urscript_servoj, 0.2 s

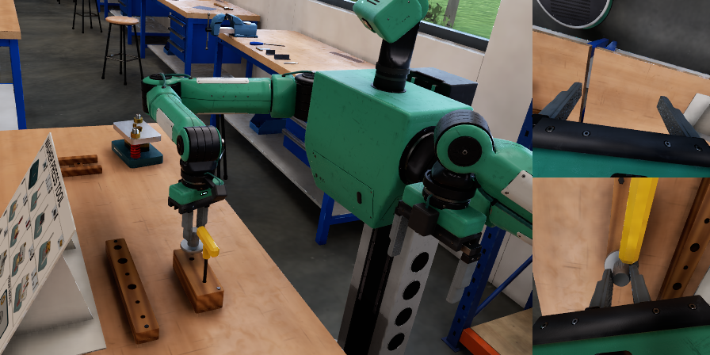R joints 85 27 -86 112 -93 93 -20, 494 -46 996, 0 0 -100, 97 25 0, 24. L joints 122 90 -89 132 -67 114 -133, 333 418 1172, 0 0 -100, 0 100 0, 110. Torso joints 655. Base. Camera 893 802 1592, -50 -75 -43, -85 51 11
servoj([1.4915, 0.4687, -1.5050, 1.9486, -1.6299, 1.6266, -0.3426]) # right
rq_move(199) # right
servoj([2.1330, 1.5711, -1.5604, 2.3059, -1.1643, 1.9843, -2.3204]) # left
rq_move(0) # left
set_torso([0.655])
set_base([0.000, 0.000, 0.0000])

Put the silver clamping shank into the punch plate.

servoj([1.4965, 0.4901, -1.4993, 1.9637, -1.6214, 1.6318, -0.3575]) # right
rq_move(255) # right
servoj([2.1333, 1.5711, -1.5600, 2.3070, -1.1638, 1.9843, -2.3194]) # left
set_base([0.000, 0.000, -0.0002])
